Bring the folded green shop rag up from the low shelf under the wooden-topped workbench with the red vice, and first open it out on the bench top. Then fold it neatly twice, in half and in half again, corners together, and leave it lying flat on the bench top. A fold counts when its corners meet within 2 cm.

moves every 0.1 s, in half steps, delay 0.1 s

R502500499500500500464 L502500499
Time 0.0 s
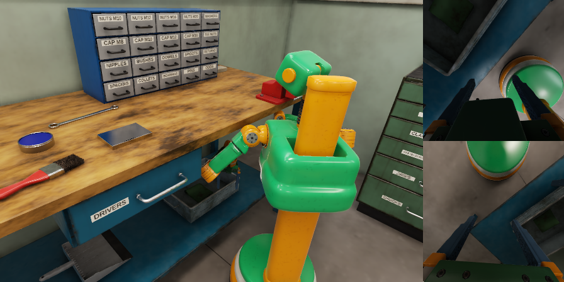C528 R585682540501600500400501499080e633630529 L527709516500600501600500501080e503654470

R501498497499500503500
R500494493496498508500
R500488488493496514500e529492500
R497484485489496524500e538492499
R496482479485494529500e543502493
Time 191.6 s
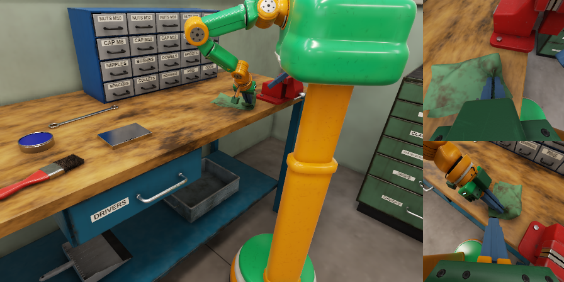C528 R560577508431571514520500598000e648541517 L543596522529571565591500459004e488523470

hold
hold
L497498502
L490492507
L481482515
L472472523499500503500
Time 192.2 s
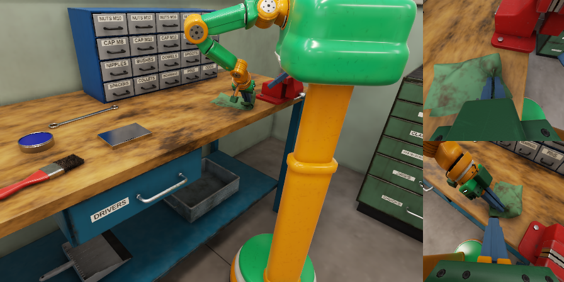C528 R560577508431571514520500598000e648541517 L542595523529571564591500459004e488521471

L464466529
L459464532497500502500
L457462536497500502500
L454460535495500503500
R498498501 L454458532495498503500
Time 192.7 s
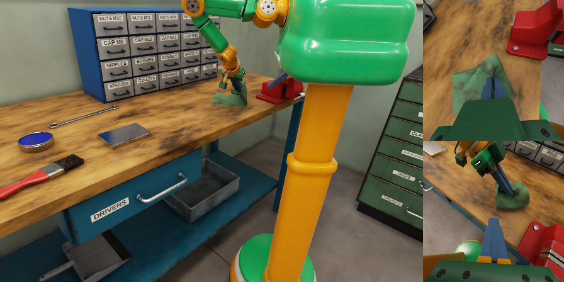C528 R560577509431571514520500598000e648541517 L531586531529574561591499458004e487503482

R491496504501502502500 L453454531495498503500
R481494510501506504500 L453450526495500503500
R473492518501508504500e472500509 L449444521493500504500
R467488522501510504500 L447442518492498505500
R466488525501512504500 L449442517492498505500
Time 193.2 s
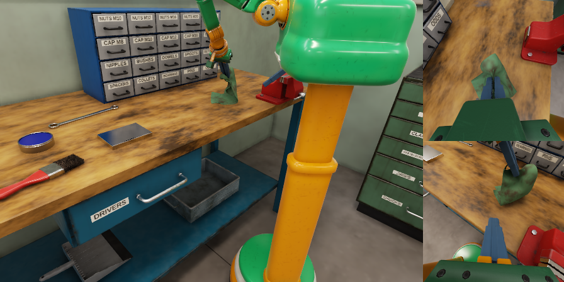C528 R554576512430569517524500597000e645541518 L517572539526579555591500458004e492484480

R466488525502512506500 L451442516492500505500
R468488524502510506500 L452442515492500505500
R470488520502510503500 L450440511492500505500e505492482
R473488520502510503500 L446442509491500504500e504494492
R475488516503510505500 L447444506491500504500e501500497
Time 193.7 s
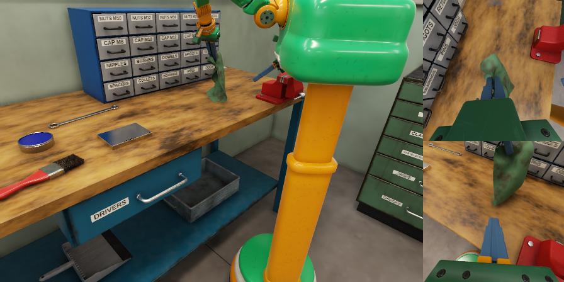C528 R545573519430567525533500594000e635542519 L503556542522585548591500459004e495479470

R477488515503510505500 L447444506492500505500e494510499
R480490513501510504500 L446448505492500505500
R485492510 L443458501492500505500
R492494505501504502500 L439468502493500504500
R497496502 L438478500493500504500
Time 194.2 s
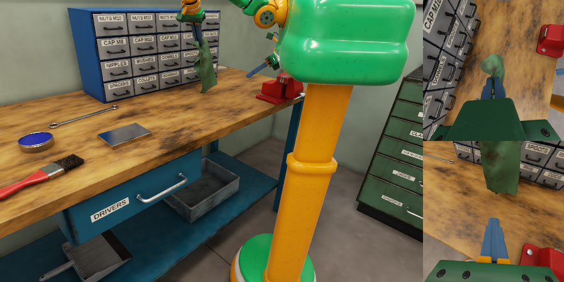C528 R539570523430565530540500592000e629542519 L487542543518589541591500459004e494481471

R500498500 L438484500493500504500
L444488499493500504500e496510541
L458492499495500503500
L473496499498500504500
L487500499
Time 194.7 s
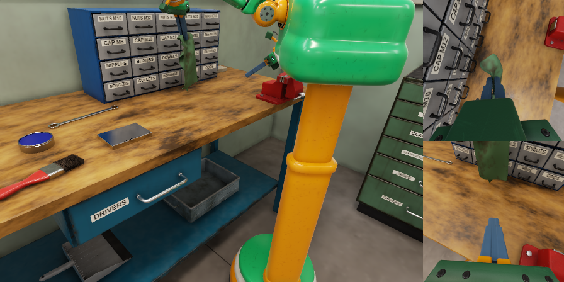C528 R538570523430564531541500591000e628542519 L473538544517592535591499458004e492484480

L498500497
hold
hold
hold
hold
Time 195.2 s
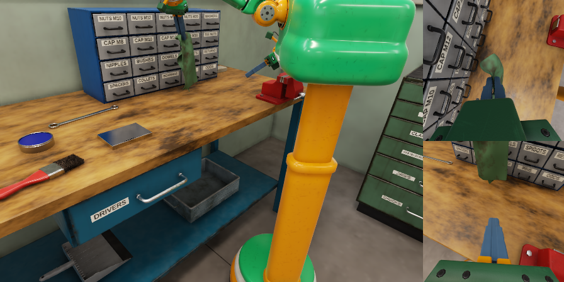C528 R538570523430564531541500591000e628542519 L472538544516592536591500458004e492484481

hold
hold
hold
hold
hold
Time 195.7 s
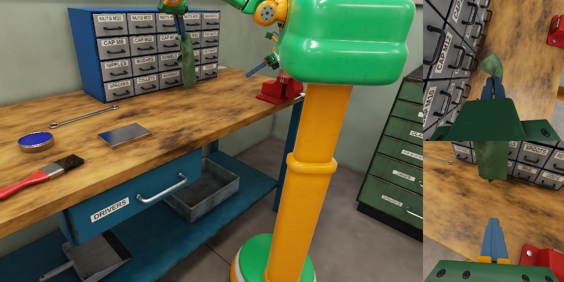C528 R538570523430564531541500591000e628542519 L472538544516592536591500458004e492484481

hold
hold
hold
hold
hold
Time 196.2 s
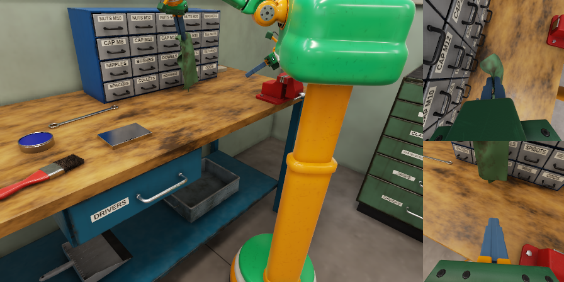C528 R538570523430564531541500591000e628542519 L472538544516592536591500458004e492484481

hold
hold
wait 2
L502502503503500498500
L501508509511500495500
L503514515517498493500e483536485
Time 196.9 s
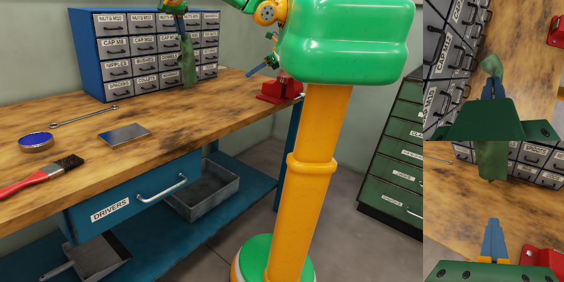C528 R538570523430564531541500591000e628542519 L472538544517592536591500458004e492485481

L507520517519498492500
L512526511513500494500
L519530504508500497500
L527530497504500499500
L534528490
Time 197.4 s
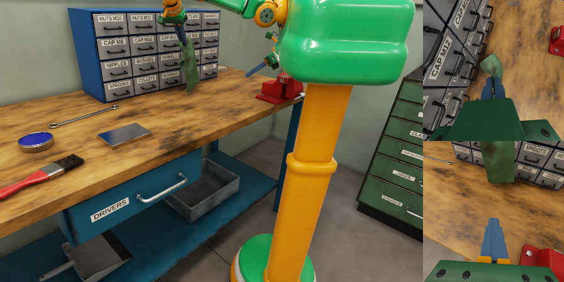C528 R538570523430564531541500591000e628542519 L473544548522585548591500459004e489492477

L539526484
L543526481
L547526481
L552526480
R503500498 L553526479
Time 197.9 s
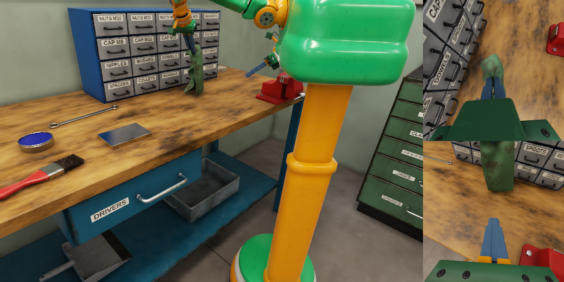C528 R538570523430564531541500591000e628542519 L483552545521585548591501459004e490489471

R505500497 L555526478
R511504491500498500500 L555528478
R516506487499496498500 L554528481
R523510485499494498500 L554530481
R528510481501492497500 L552532480e505488511
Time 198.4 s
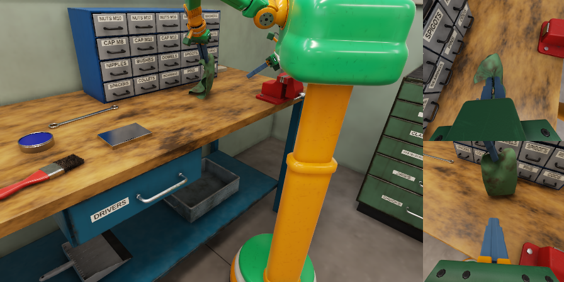C528 R540571522430565530540500592000e629542519 L497560541521585548591501459004e492485468

R527512480499492496500 L552534480502502499500e505486518
R524512482498492497500 L550534481
R521510484499492498500 L546534482
R517508486501494497500 L542536484
R514506488501496497500 L542538484
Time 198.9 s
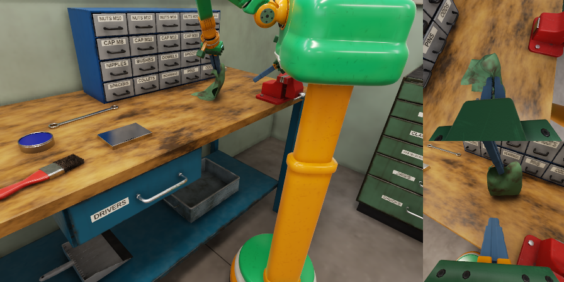C528 R546574517429567524533500594000e636543519 L510570536521585549591501459004e494480474

R511506491499496498500 L541536485
R510504493 L539536486
R508502495 L533536488
R504502495 L527534487
L523530487
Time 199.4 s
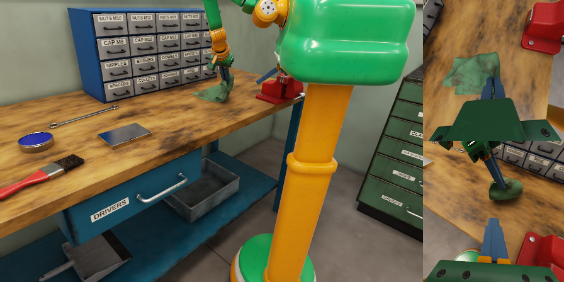C528 R549575516430568522530500595000e638543518 L520580533522585548591500459004e496481493

L518522491
L513516494
L508508495
hold
hold
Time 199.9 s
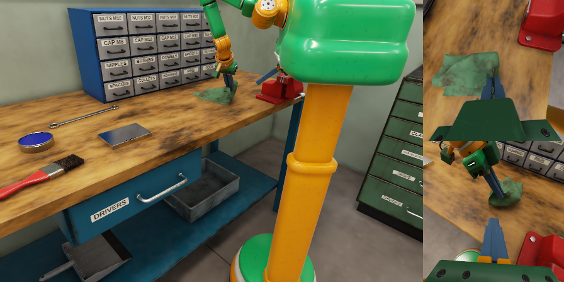C528 R549575515430568522530500595000e638543518 L523586532522585548591500458004e496487499

L502498499
L502500499500500500512
L506502501
L510504501500498500529
L510502501
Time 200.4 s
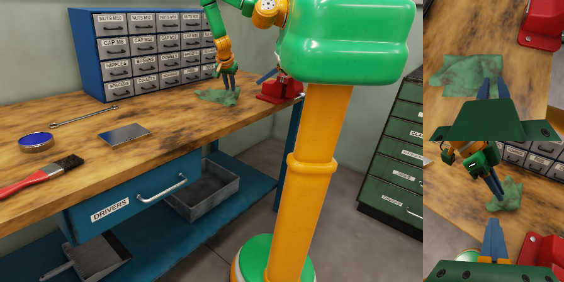C528 R549575515430568522530500595000e638543518 L524586532522585548591500459026e496487499

L508498502500500500533
L504492502
L501484504
L496476508
L492470510
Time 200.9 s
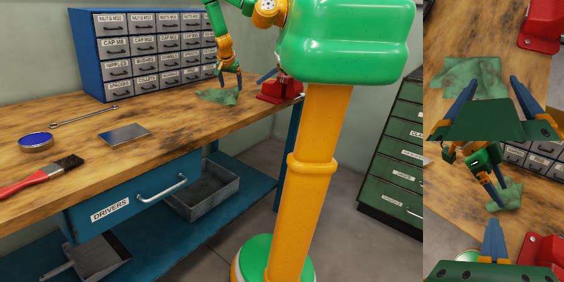C528 R549575515430568522530500595000e638543518 L525584533522585548591500459070e497486500

L488468510
L485468510
L482474509
L483482507
L489490502
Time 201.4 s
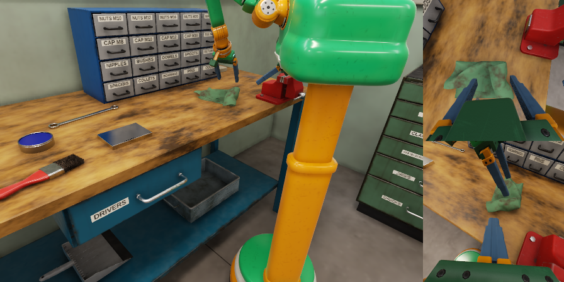C528 R549575515430568522530500595000e638543518 L520577536522585548591500459070e498479493

hold
hold
hold
Le497504495
L502500499e490508488
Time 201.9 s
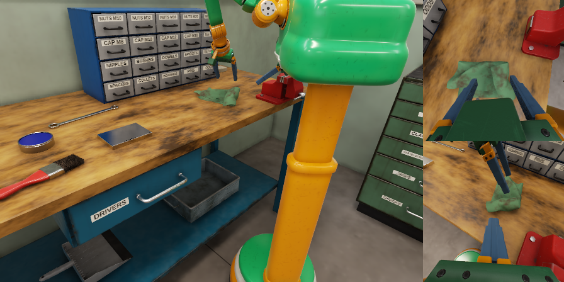C528 R549575515430568522530500595000e638543518 L519576536522585548591500459070e498478490

Le487510484
Le489510483
Le490508485
hold
hold
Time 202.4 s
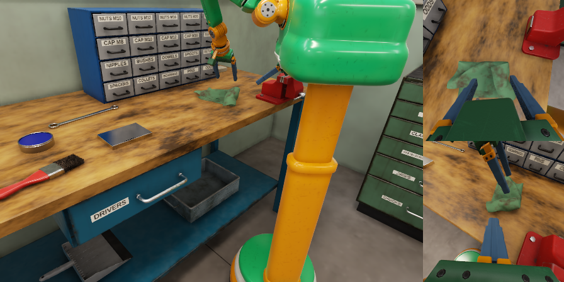C528 R549575515430568522530500595000e638543518 L519576537522585548591500459070e495480486

hold
hold
L503496501502500499500
L506490506504500492500
L507486510507498486500
L507484510508498483500
